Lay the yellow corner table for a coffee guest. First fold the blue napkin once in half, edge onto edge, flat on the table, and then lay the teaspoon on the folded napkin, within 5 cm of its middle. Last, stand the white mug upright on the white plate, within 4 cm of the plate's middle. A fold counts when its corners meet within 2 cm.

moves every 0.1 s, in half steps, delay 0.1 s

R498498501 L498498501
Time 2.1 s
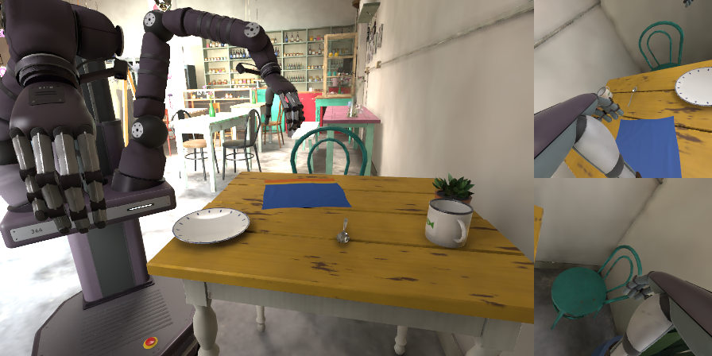C518 R441536334500600500554500416114t515476637i521609641m504609641r487610636l472611618e374470429 L507531470500600500447500584114t515524637i521391641m504391641r487390636l472389618e410453513

Lm500502500
Li498500500m500520499r500512501l500503502
Li496500500m500553482r501549491l498528508
Li495500500m502566459r502571464l501567494
Li496500500m503550444r504561438l505576460
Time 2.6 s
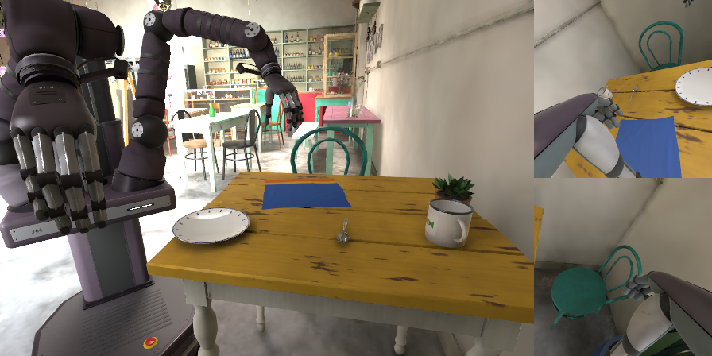C518 R441536334500600500554500416114t515476637i521609641m504609641r487610636l472611618e374470429 L507531470500600500446500584099t515524637i518391641m504429632r488423633l471406625e410453513

Lr503530450l507547439
Lr501506471l504513453
Lm500501494r500499490l502498482
Lr500499495l501499494
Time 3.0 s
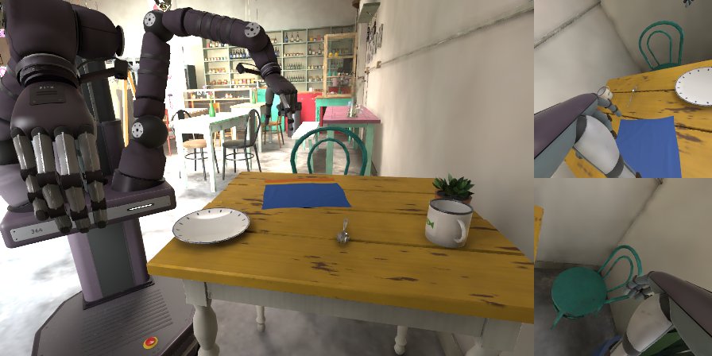C518 R441536334500600500554500416114t515476637i521609641m504609641r487610636l472611618e374470429 L507531470500600500446500584082t515525637i515391641m507465582r491468573l477469566e410453513

Rm500498500
Ri498500500m500476498r500488501l500497502
Ri496500500m501443479r501451491l498472508
Ri495500500m502433452r502429464l501433494
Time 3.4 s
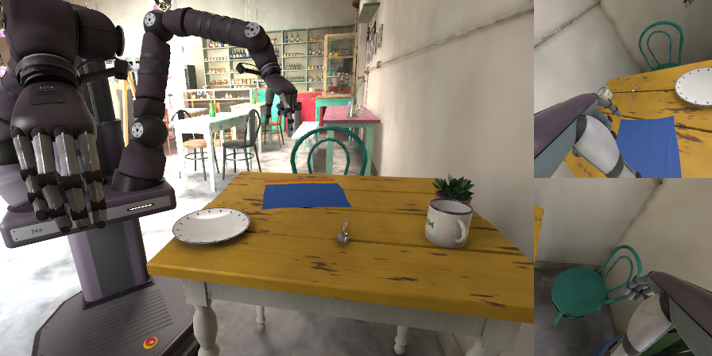C518 R441536334500600500554500416105t515476637i519609641m504582637r488592636l471604622e374470429 L507531470500600500446500584082t515525637i515391641m507465580r491467571l478469563e410453513

Ri496500500m502454446r504439438l505424460
Rm502482462r503470450l507453439
Rm501496485r502493475l504487453
Rm500499495r500499492l502502482
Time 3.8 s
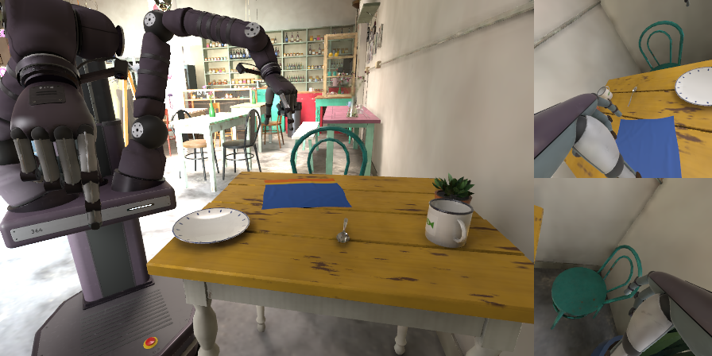C518 R441536334500600500554500416082t515475637i515609641m507536582r492531577l477530569e374470429 L507531470500600500446500584082t515525637i515391641m507465580r491467571l478469563e410453513

Rt500501500i500499500r500501494l501501494 Lt500499500i500501500
R500500508500496500500t500511502i500488500 L500500500t500489502i500512500
R507502521498490499500t500513502 L504502499500502500500t500487502
R514506537496480499500t500515502i500488500r500500499 L511508499500506500500t500485502i500512500
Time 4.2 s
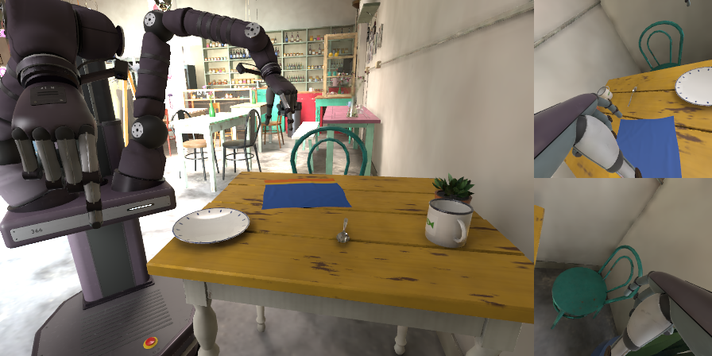C518 R441536335500600500556500417070t515483639i515600641m506535580r491532571l478531563e373470430 L508531470500600500447500585069t515517639i515400641m507465580r491467571l478469563e411453513

R521508552494474498500i500488500 L516512500500508500500i500512500
R523512565494466498500i500488500 L521516500500510500500i500512500
R529512575494462498500i500488500 L523518498500510500500i500512500
R532514579495458496500t500504498i500488500 L527520499501510498500t500496498i500512500
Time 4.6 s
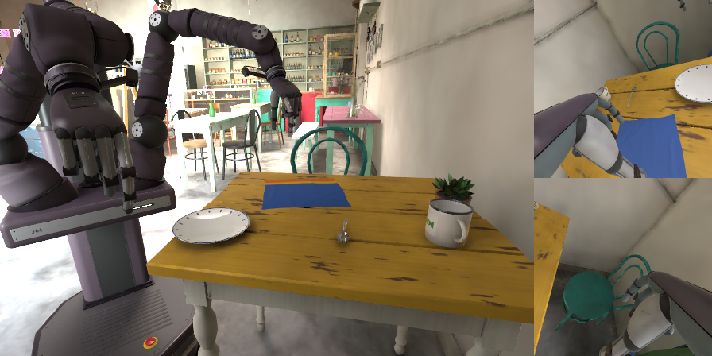C518 R445538344501600497569497427053t515493641i515587641m506535580r491532570l478531563e370467433 L511534470499600500451499587053t515507641i515413641m507465580r491467571l478469563e415453512

R533514584495458496500t500509499i500488500 L527520499501510498500t500490499i500512500
R531516583494458498500t500511500i500488500 L529520500501512498500t500489500i500512500
R533514584494458498500t500511500i500495500 L527520499498512499500t500489500i500505500
R533514582494456498500t500510500i500496500 L527522499498512499500t500491500i500504500
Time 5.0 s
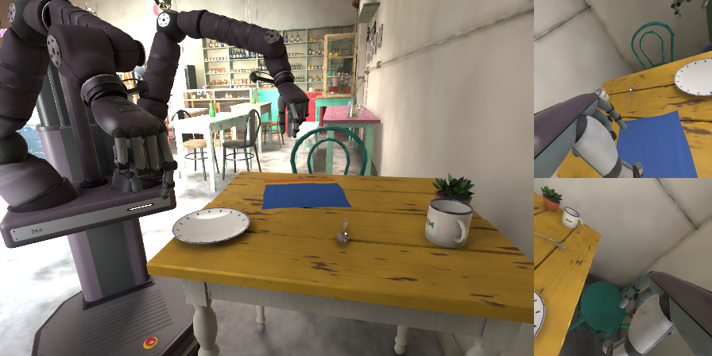C518 R452541359503600493585494448037t515502640i515572641m506535580r491532570l478531563e364463435 L516538469500600501457499590036t515497640i515428641m507465580r491467571l478469563e422454508

R533514582493456496500t500508500 L527520499500510500500t500492500
R531514581493458496500t500506500 L528520497500512500500t500496500i500501500
R533516584495458496500i500491498m500500498r500500499l500501499 L527520499500512500500t500496500i500510498m500500498r500500498l500499499
R533516582494458498500t500501500i499500500m500500499r499500500l500501500 L529522500500512500500t500499500i499500500m500500499r500500499l500499500
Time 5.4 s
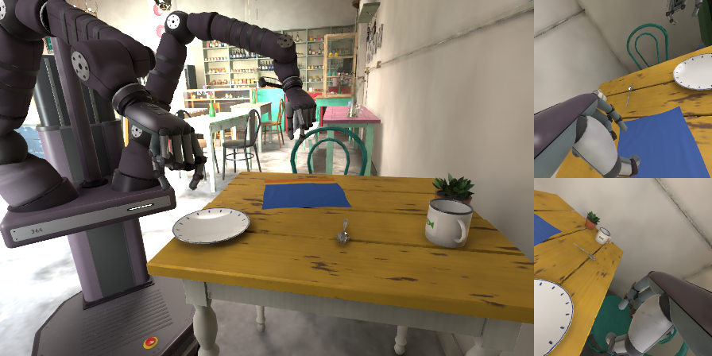C518 R459544375507599490597490476025t515513640i515569640m506535580r491532570l478531562e359460432 L523543469500600500465500594025t515488640i515431640m507465580r491467570l478469562e432456503

R533514582494456498500t500497500i500501500r499500500 L529522500501510498500t500502500i500499500m500500501
R531514581494456498500t500501500i500505501m500500501r500500501l500500501 L527520499501510498500t500499500i500494501m500500501l500500501
R531514581494456498500t500501500e503504480 L527520501500510500500i500498500
R531514581495458496500 L527520499500512500500
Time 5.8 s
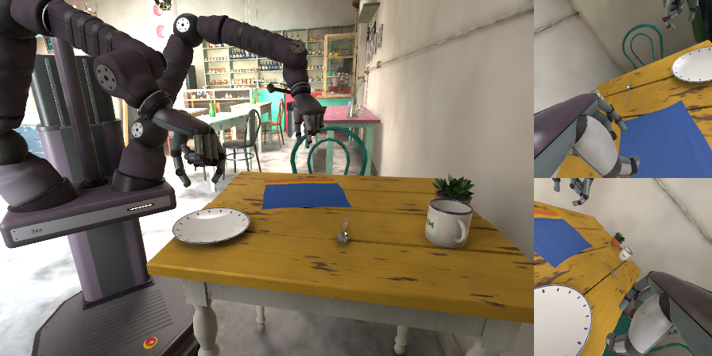C518 R465547388511599488599489501026t515512640i515570640m506535580r491532570l478532563e358459429 L528546469500600501470500596025t515488640i515430640m507465580r491467570l478468563e438459500

R533516582495458496500 L527522499500512500500
R533516582495458496500 L527520499498512499500
R531516581494458498500 L527520499498510499500
R531516581494456498500 L529520500500510500500
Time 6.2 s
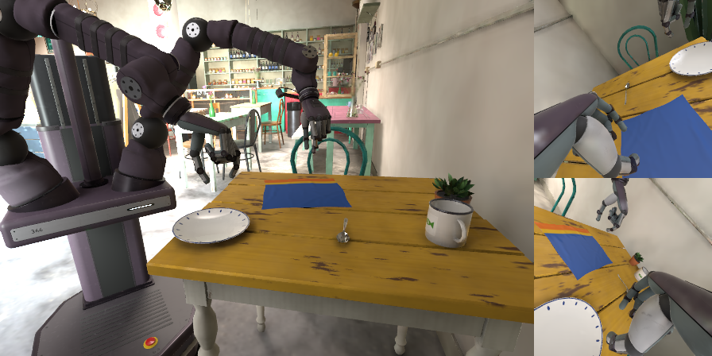C518 R472551405516598488594489531025t515513640i515570641m506535580r491532571l478532563e360461424 L534551469500600500478500598024t515487640i515430640m507465580r491467570l478468563e447464496

R533514582494456498500 L529520500501512498500
R532514579495456496500 L528520497501512498500
R531514581495458496500 L527520499500512500500
R532514579495458496500 L527520499500510500500
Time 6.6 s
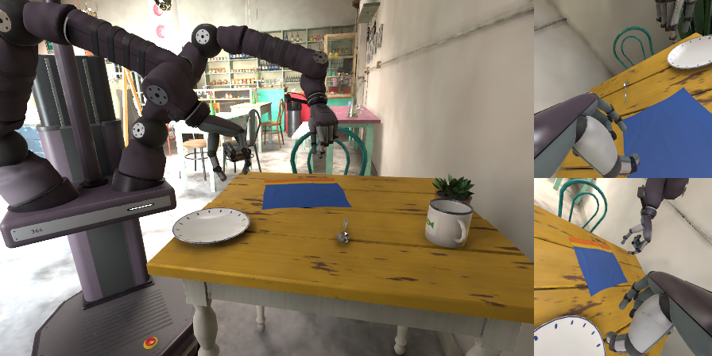C518 R479554420520597489582489556025t515513640i515570641m506535580r491532571l478532563e365465421 L539555468500600500486500599024t515487640i515430640m507465580r491467570l478468563e454469493

R533516582494458498500 L527520499500512500500
R534516580492458498500 L527522499500510500500
R533516582492458498500 L527522499500512500500
R532514579495458496500 L525522499501510498500
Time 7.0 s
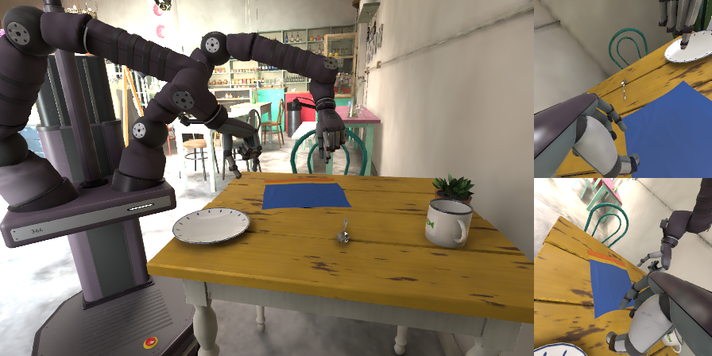C518 R485556433524597490567492574025t515513640i515570641m506535580r491532571l478532563e371470421 L544559468500600500492500600024t515487640i515430640m507465580r491467570l478468563e460473492

R532514579495456496500e551546512 L525522499499510498500
R532514579495456496500 L521524498498508499500
R533514584494456498500 L521526500500506500500
R532518579494458498500 L519528499500504500500
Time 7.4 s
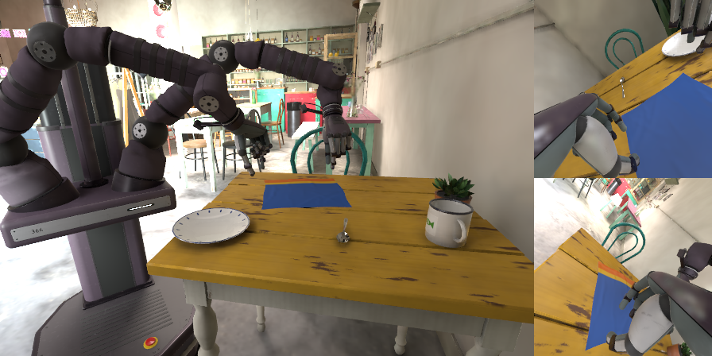C518 R492560449528596493541494591025t515513640i515570641m506535580r491532571l478532563e382480424 L550564468500600500498500600024t515487640i515430640m507465580r491467570l478468563e467481490

R531520575494460498500 L516528500500504500500
R527526566495462496500 L514528502
R522534556495466496500 L512524501501502498500
R515542542494470498500 L511520499501502498500
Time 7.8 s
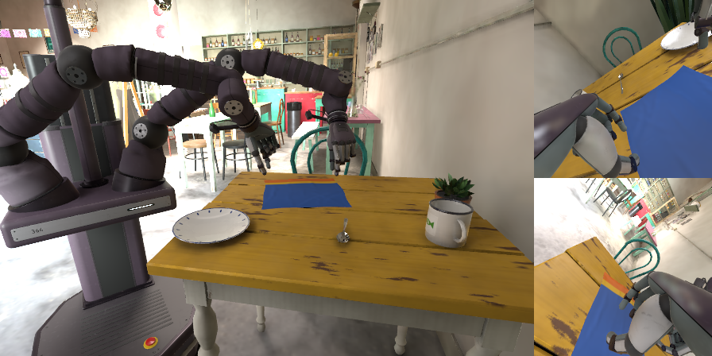C518 R497564461530595497520497598025t515513640i515570641m506535580r491532571l478532563e389489427 L552569468500600500500500600024t515487640i515430640m507465580r491467570l478468563e470485489

R510544532496476499500 L509516498
R508540523496480499500 L506514500500502500500
R505532518498484499500 L504510501
R503522511499490498500 L502504501
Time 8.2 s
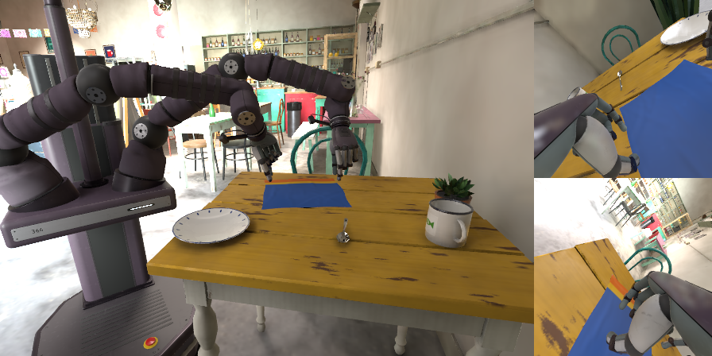C518 R500572467531595499504500600025t515513640i515570641m506535580r491532571l478532563e396501432 L555573468500600500501500600024t515487640i515430640m507465580r491467570l478468563e473489489

hold
R498500501501498498500
hold
hold
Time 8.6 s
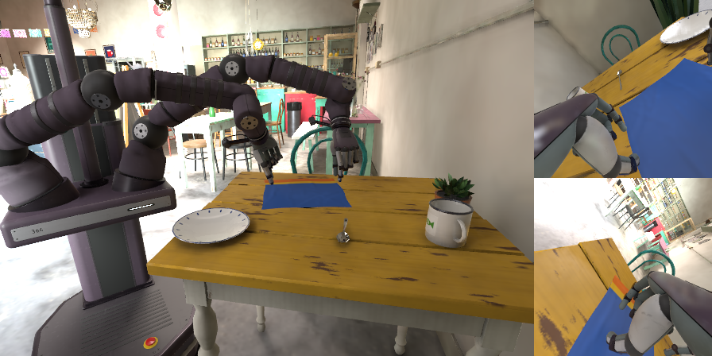C518 R500574468531595499501500600025t515513640i515570641m506535580r491532571l478532563e397502432 L555573468500600500501500600024t515487640i515430640m507465580r491467570l478468563e473490489

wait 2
R496498501
R495496503 L496496501
hold
L496494501
L496496501
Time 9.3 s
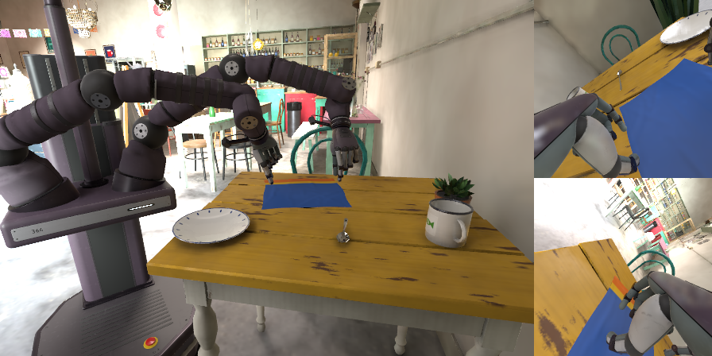C518 R500573468531595499501500600025t515513640i515570641m506535580r491532571l478532563e397502432 L555573468500600500501500600024t515487640i515430640m507465580r491467570l478468563e473490489

hold
hold
R496502501 L498502499
R496516501 L498516499
R496532501 L496534499
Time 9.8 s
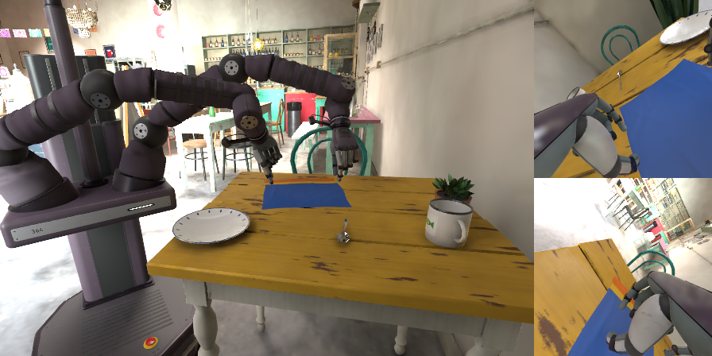C518 R500573468531595499501500600025t515513640i515570641m506535580r491532571l478532563e397502432 L555573468500600500501500600024t515487640i515430640m507465580r491467570l478468563e473489489

R498542501 L496544499
R498544501 L496542499
R498538501 L498536499
R498530501 L498528499
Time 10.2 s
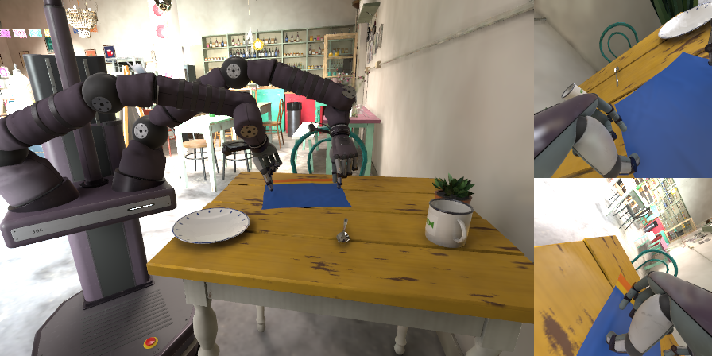C518 R500581468531595499501500600025t515513640i515570641m506535580r491532571l478532563e398505431 L554581467500600500501500600024t515487640i515430640m507465580r491467570l478468563e475493489

R499518502 L498518499
R499512502 L498510501
L498510501500502500500
R498510499
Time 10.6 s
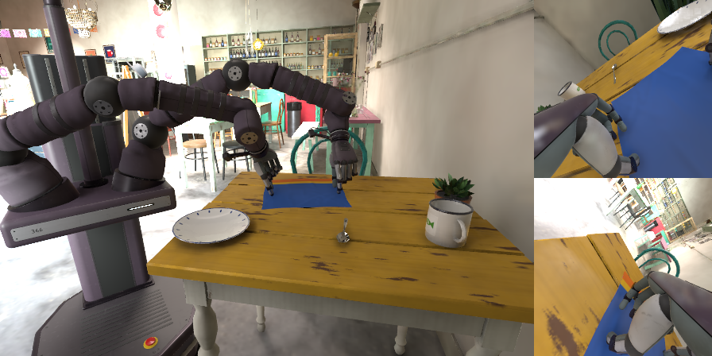C518 R500584468532595499502500600025t515513640i515570640m506535580r491532571l478532563e399506432 L555584467500600500501500600024t515487640i515430640m507465580r491467570l478468563e475494489

R498508499 L498508501
Rt500501500 L498506501t499500500
Li501499501
Rt500501500i500501501
hold
Li500499501
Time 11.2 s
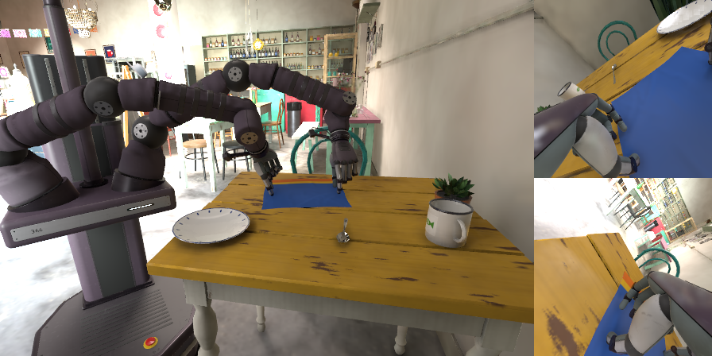C518 R500583468532595499502500600025t515513640i515570640m506535580r491532571l478532563e399506432 L555584467500600500502500600024t516487640i515430640m507465580r491467570l478468563e476494489

hold
Rt500505500i500496500 Lt499495500i500504501
Ri500495500 Li500504500
Li500505500
Rt500505500i500495500 Lt500496500i500505500
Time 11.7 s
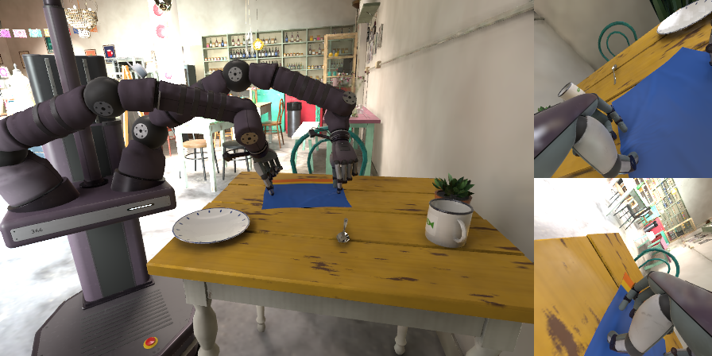C518 R500584468532595500501500600022t514515640i515567641m506535580r491532571l478532563e399506431 L555584467500600500502500600019t515483640i515433640m507465580r491467570l478468563e476494489

Ri500495500 Lt500496500i500505500
Ri501495500 Li500505500
Rt501505500i500494500 Lt500496500i500505500
Lt500496500i500505500
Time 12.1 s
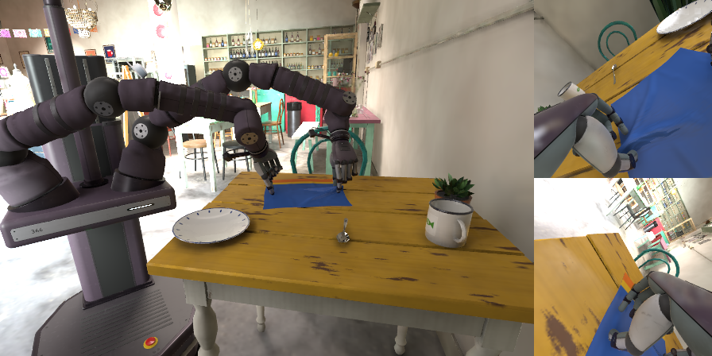C518 R500583468532595500501500600017t514518640i515565641m506535580r491532571l478532563e399506431 L555584467500600500502500600015t515481640i515438640m507465580r491467570l478468563e476494489

Rt501505500i500494500 Lt500495500i500504500
Rt501505500i501493500 Lt500495500i500504500
Rt501505500 Lt500495500i500504500
Rt501505500i501492499 Lt501495500i500504500
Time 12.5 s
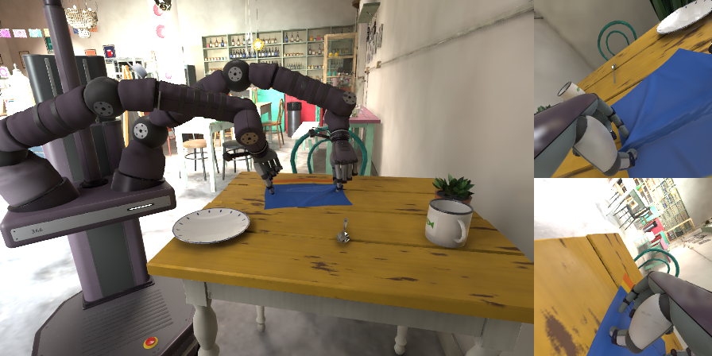C518 R500583469532595500501499600011t514523640i514562641m506535580r491532571l478532563e399506431 L555584468500600500502500600010t515479640i515442640m507465580r491467570l478468563e476494489

R497508497t501505500i501492499 Lt501494500i500504500
Rt500505500 Lt500494500i500504500
Rt500504500i500494500 Lt500494499i500505500
R496508499499500502500t500505500i500494500 Lt500494499i500505500
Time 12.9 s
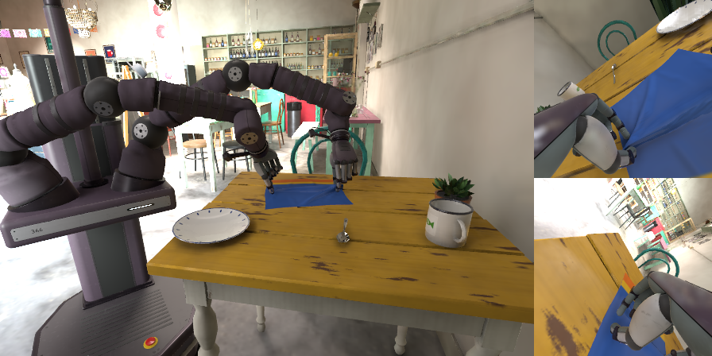C518 R500583468532595500502500600002t514528640i515556641m506535580r491532571l478532563e399506431 L555584467500600501502499600003t515475640i515447641m507465580r491467570l478468563e475494488

Rt501505500i500494500 Lt500494500i499505500
Rt500505500i500493500 Lt500496500i500504500
Rt500505500i500492499 Lt500496500i500504500
Rt500505500i501492499 Lt500495500i500505500
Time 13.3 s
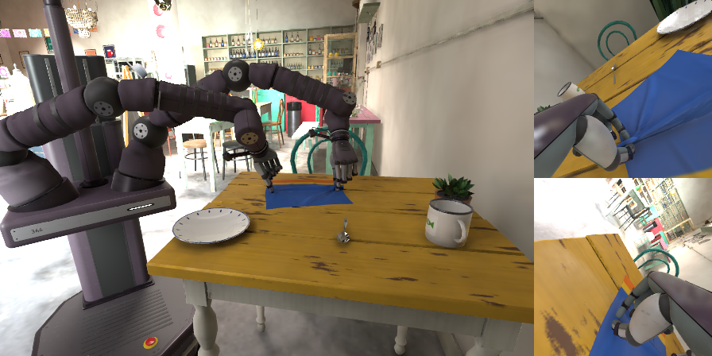C518 R500583469531595500501499600000t515534640i514551642m506535580r491532571l478532563e399506431 L555584467500600500502500600000t515470640i515453640m507465580r491467570l478468563e476494489

Rt500505500i501492499 Li500504500
Rt500505500i501492499 Lt500495500i500504500
Rt500506500 Lt500497499i500502499
Rt501507497i502490496m500500499r500500499l500500499 Lt501489497i502509496m500500498r500500499l500500498
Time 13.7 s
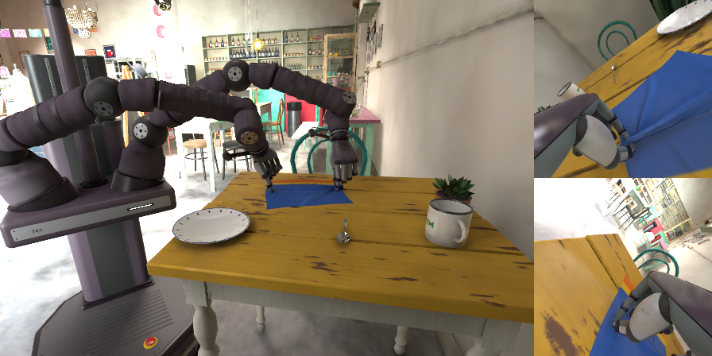C518 R500583469531595501501499600000t515537641i515548643m506535580r491532571l478532563e399506431 L555583467500600500502500600000t515469640i515455641m507465580r491467570l478468563e475494489

Rt501514495i503483493m500500496r500500496l500500497 Lt502483495i503515493m500500496r500500496l500500497
Rt502520492i504477489 Lt502479494i504518491
Rt502520493m500500496r500500496l500500497 Lm500500496r500500496l500500497
Rm500500496r500501496l500500497 Lm500500496r500499496l500500497
Rm500500496l500501497 Lm500500496
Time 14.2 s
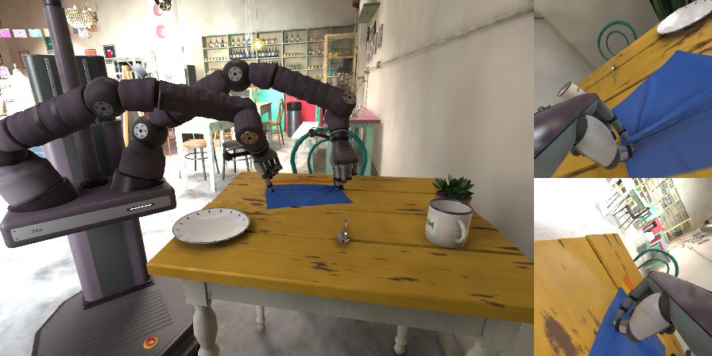C518 R500583469532595500502499600000t515538640i516547642m506535576r491532567l478532560e399506431 L555583467500600500502500600000t515469640i515455641m507465576r491467566l478468560e475494489

Ri502477489m500500496r500501497l500501497 Lm500500496r500499497l500499497
Rm500500496r500501497l500501497 Lm500500496r500499497l500499497
Rm500500496r500501497l500501497 Lm500500496r500499497
Rm500501496r500501497l499501497 Lm500500496r500499497l500499497
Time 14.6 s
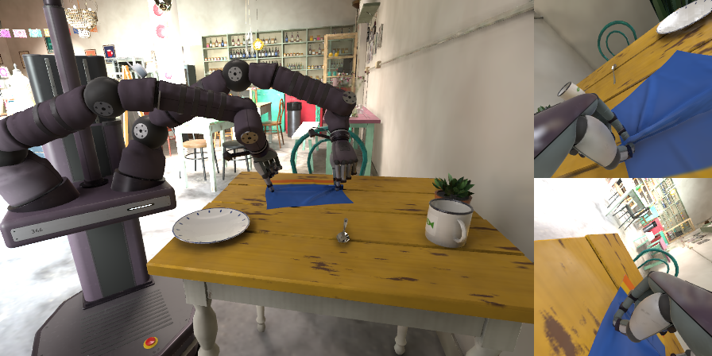C518 R500583469532595500502499600000t515538640i516547643m506536570r491534562l478533555e399506431 L555583467500600500502500600000t515469640i515455641m507464570r491466561l478467555e475494489

Rm500501497r500501497 Lm500499497r500499498
Rm500501497l499501498 Lm500499497r499498498l499499498
Rm500501498r500502498l500501499 Lm500499498l499499499
Rl500501499 Ll499498499
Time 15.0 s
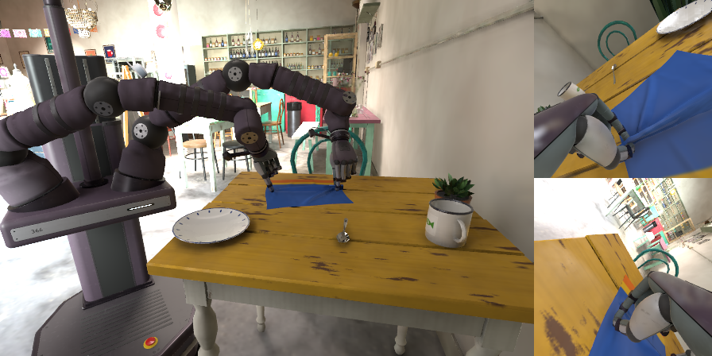C518 R500583468531595500502499600000t515538640i516547643m507537566r491535558l477535553e399506431 L555583467500600500502500600000t515469640i515455641m507463566r491464558l478466553e475494489

Lm500499499
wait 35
R497500497i503478489 L496502501
R497488497t501509496i501489493m500500502r500499503l500499502 L496496501
R496478499t500489499i499510498m500499506r500498506l501497506 L496494501
R494470500499500504500t500476499i499523498m500496510r500495509l501498507 L494492500
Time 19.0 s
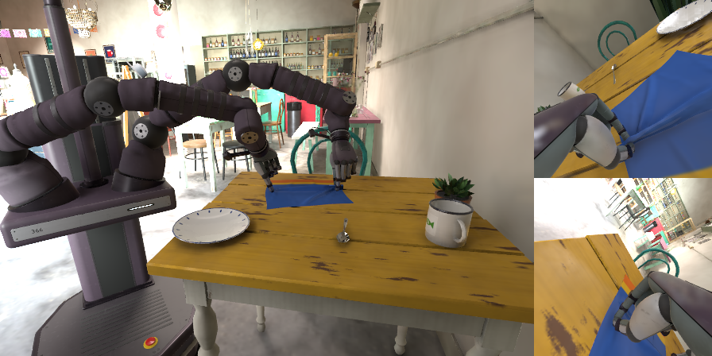C518 R500582468531595500502500600000t515537640i515547642m507538567r491536559l477535553e398505431 L555583467500600500502500600000t515468640i515455641m507462565r490463557l477464552e475494489

R489470501498500506500t500476500i499524500m500498510r500497508l500499506 L492492500
R485472500499500510500i500516500m500499507r500499507l500499505 L485492500
R479476500501500513500m500501505r500500504l500499504 L479496500
R477480500500500516500 L473496501
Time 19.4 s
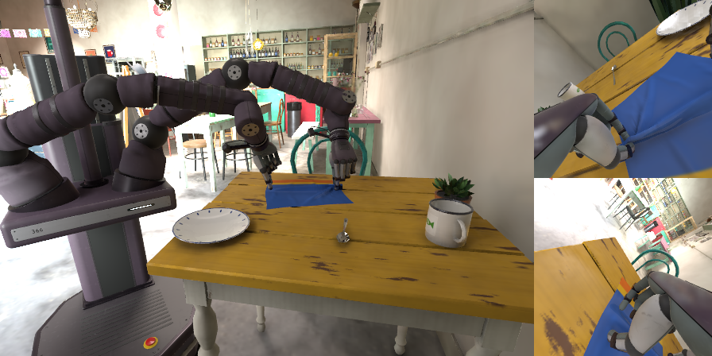C518 R499577468527596499502500600025t515514640i515571641m507535578r491532569l478532561e398504433 L553583467500600500502500600000t515468640i515455641m507462565r490463557l477464552e474491489

R475486501501500519500 L468498502
R475492501500500521500 L466496501
R473496501500500521500 L465498500
R473498501501502519500 L465498500
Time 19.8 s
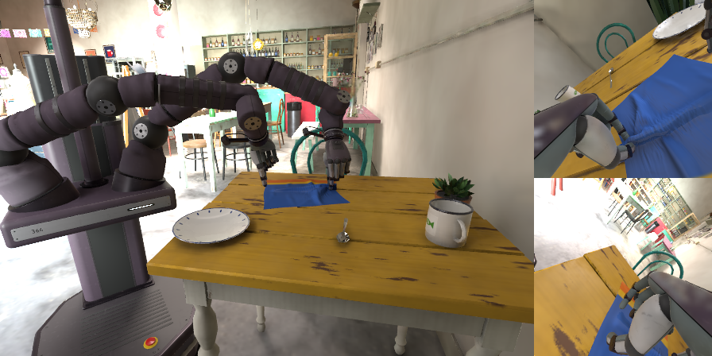C518 R495575468517599500502500600026t515512639i515571640m507535580r491532570l478532563e399506434 L549582467500600500502500600000t515468640i515455641m507462565r490463557l477464552e472488490

R475500501501502519500 L466498501
R477502502501500517500 L468498502
R479504502500500515500 L475498501
R483504501499500510500 L481498501
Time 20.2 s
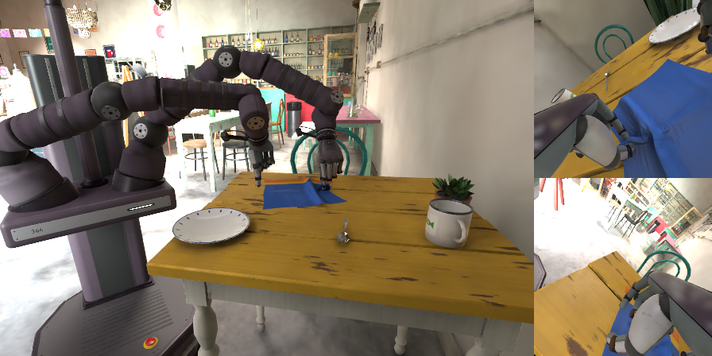C518 R489576468504600500502500600026t515512639i515571640m507535580r491532570l478532563e400510436 L542583468500600500502500600000t515468640i515455641m507462565r490463557l477464552e468482491

R487504501500500506500 L487498501
hold
hold
hold
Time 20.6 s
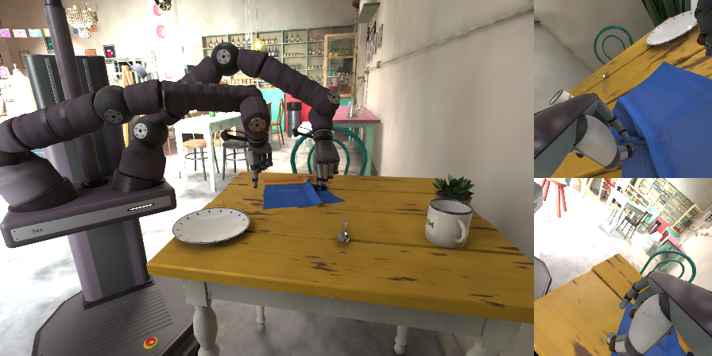C518 R488576468500600501502499600026t515512639i515571640m507535580r491532570l478532563e401511436 L541583468500600500502500600000t515468640i515455641m507462565r490463557l477464552e467481491

R502500501500512500500
R510500501500524500500
R521502500500532500500
R527506501500536500500
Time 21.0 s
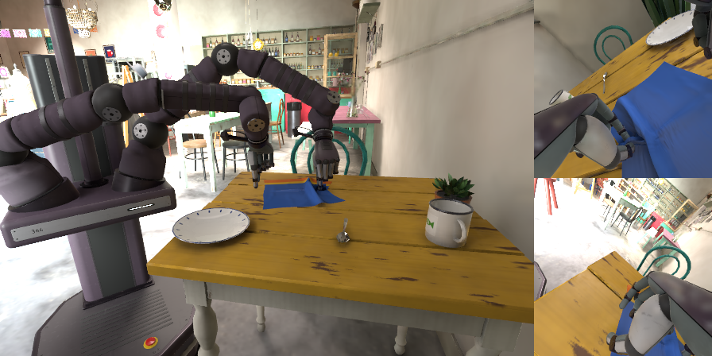C518 R489577468499600501511499599026t515512639i515571640m507535580r491532570l478532563e400510436 L541583468500600500502500600000t515468640i515455641m507462565r490463557l477464552e467481491

R535512501498536499500
R537518502498536499500
R535522501498532499500
R527524501501526498500
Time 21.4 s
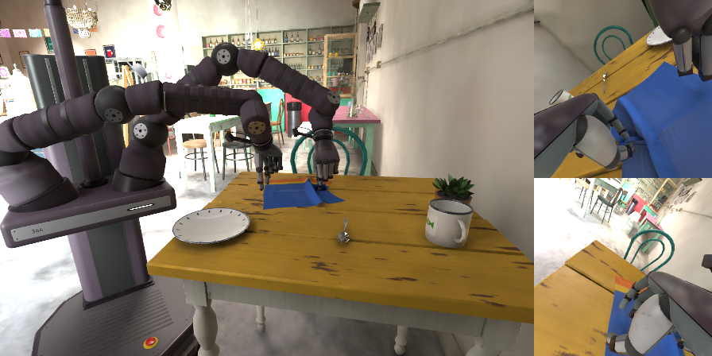C518 R496580468499600500533500594026t515512639i515571640m507535580r491532570l478532563e401511437 L541583468500600500502500600000t515468640i515455641m507462565r490463557l477464552e467481491

R516522500501516498500
R506520500
R502512501
R498506501
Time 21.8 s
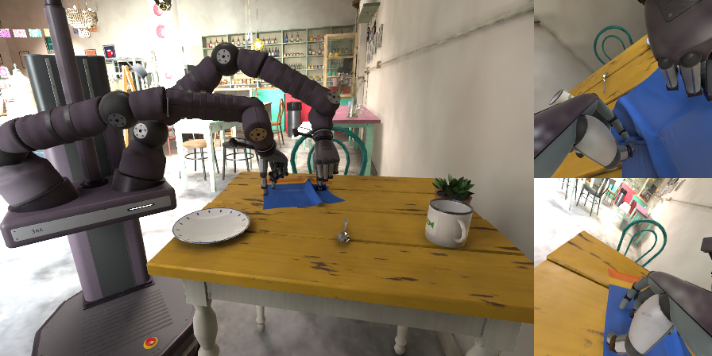C518 R499584468499600500542500591026t515512639i515571640m507535580r491532570l478532563e402515439 L541583468500600500502500600000t515468640i515455641m507462565r490463557l477464552e467481491

R494504500
R487504501
R479504500
R470504502
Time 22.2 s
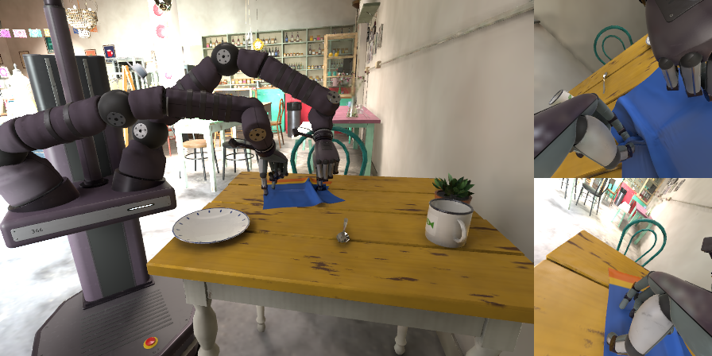C518 R498584468500600500542500591026t514513639i515571640m507535580r491532570l478532563e401512438 L541583468500600500502500600000t515468640i515455641m507462565r490463557l477464552e467481491

R465504500
R460504501
R458504501i500501501
R458504501t502499501
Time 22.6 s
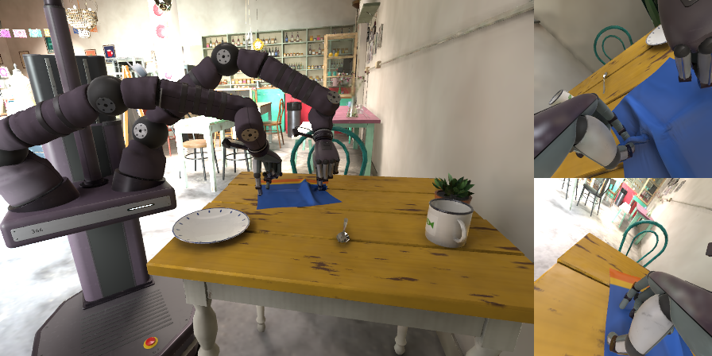C518 R493584469500600500542500591026t514513639i515571640m507535580r491532570l478532563e398503434 L541583468500600500502500600000t515468640i515455641m507462565r490463557l477464552e467481491

R460504501
R465504500
R471504500t502499500i501499500
R479504500
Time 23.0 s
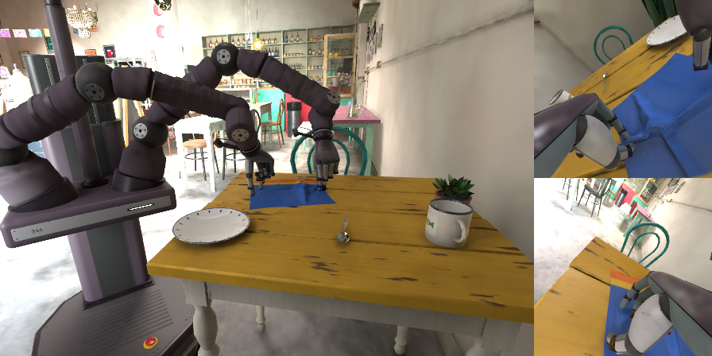C518 R488583469500600500542500591026t515513640i515572641m507535580r491532570l478532563e395498432 L541583468500600500502500600000t515468640i515455641m507462565r490463557l477464552e467481491

R483496501
R487488503
R491482502500490500500
R496478501500482500500t499500500
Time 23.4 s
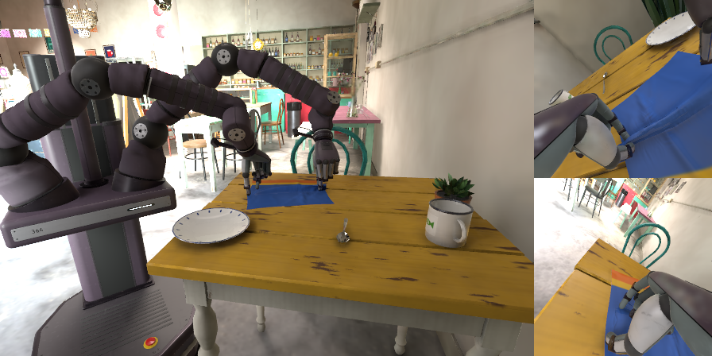C518 R485582469500600500541500591027t516512640i516571641m507535580r491532570l478532563e393495431 L541583468500600500502500600000t515468640i515455641m507462565r490463557l477464552e467481491

R498480499500472500500
R498484501500466500500
R498490499500462500500
R498494499500462500500
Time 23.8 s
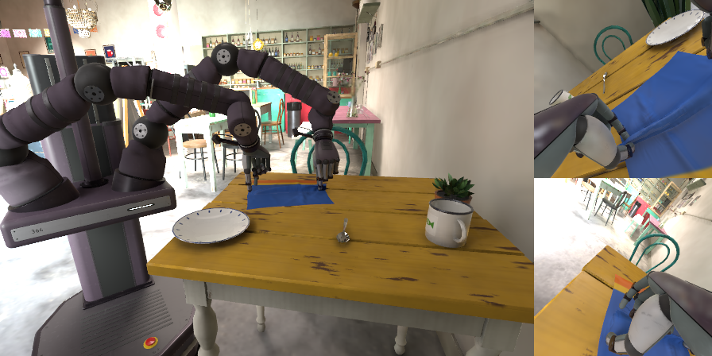C518 R485579469500600500522500598026t516512640i516571641m507535580r491532570l478532563e396500431 L541583468500600500502500600000t515468640i515455641m507462565r490463557l477464552e467481491

R496496499500466500500
R496498501500470500500
hold
hold
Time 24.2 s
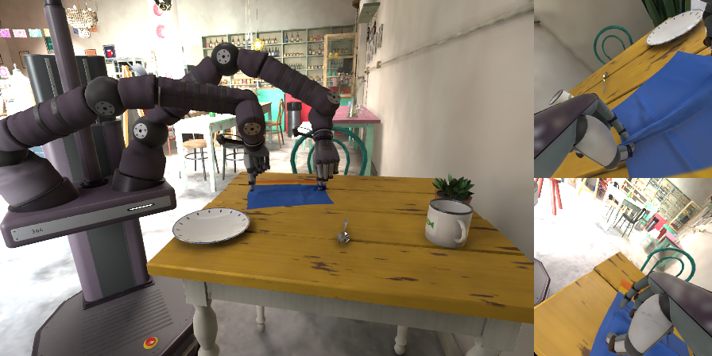C518 R485579469500600500503500600026t516512640i516571641m507535580r491532570l478532563e399507433 L541583468500600500502500600000t515468640i515455641m507462565r490463557l477464552e467481491

R496498499500498500500
hold
hold
hold
R498506499
